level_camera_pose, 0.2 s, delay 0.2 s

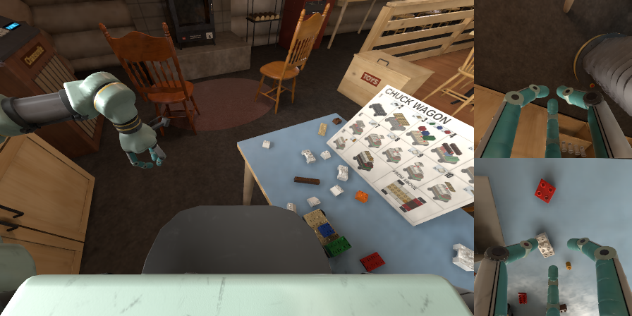R 714 473 53, -1 100 0, -10 0 -99, 54, tips 0 -35 147, 30 17 147, -30 18 146. L -280 425 321, 0 100 0, 97 0 -23, 16, tips 0 16 146, 14 -8 146, -13 -8 147. Base. Head 0 52. Camera 1287, 0 79 62, 100 0 0
R679618263499600500490500401054t500500500i500500500m500500500 L430606330500600500597500477016t500500500i500500500m500500500 B500500500 E500500

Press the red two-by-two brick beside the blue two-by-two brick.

R695624277500600500490500400054 E501500
